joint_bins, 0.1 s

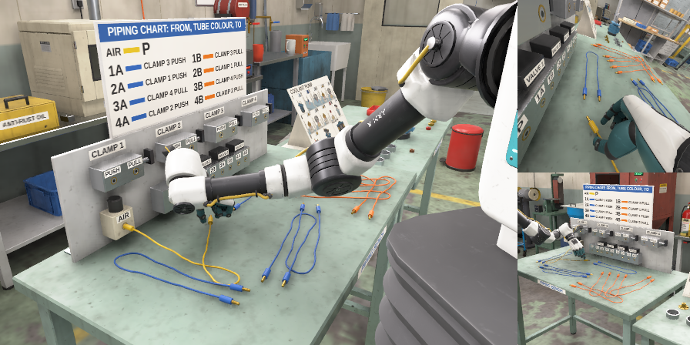R joints 9 42 69 7 -104 148, 286 -653 30, 11 -28 -95, -93 -36 0, 14, tips 15 26 124, 15 67 125, 7 44 74, -10 41 66, -21 39 60. Torso joints 389. Base. Camera 430 251 528, -27 -88 -38, -96 29 1

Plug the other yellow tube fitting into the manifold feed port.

136 125 118 124 126 136 37 128 128 128 128 128 128 128 128 128 128 128 128 128 128 128 128 128 128 128
